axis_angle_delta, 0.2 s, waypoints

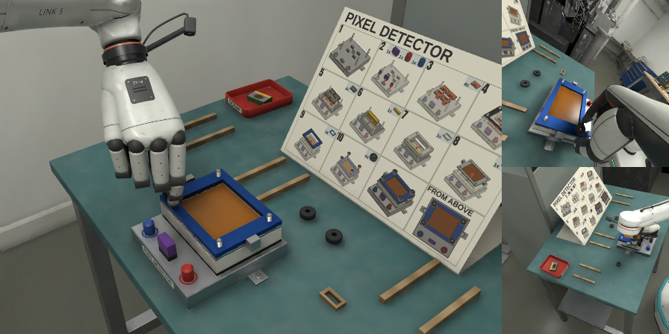R 487 14 96, 0 0 -100, -47 -88 0, 23, tips 21 36 177, 22 97 178, 9 62 105, -14 57 94, -30 55 85. Base. Camera 68 -517 611, 61 52 -59, 64 -77 -2

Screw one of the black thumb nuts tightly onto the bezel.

position: -0.2 0.1 -0.5; rotation: -0.01 0.02 1.00 9.2; gripper: 2.2; thumb: 0.1 0.0 -0.1; index: 0.0 0.0 0.0; middle: 0.0 0.0 -0.1; ring: 0.0 0.0 -0.1; little: 0.0 0.0 0.0
base: 0.0 0.0 0.0
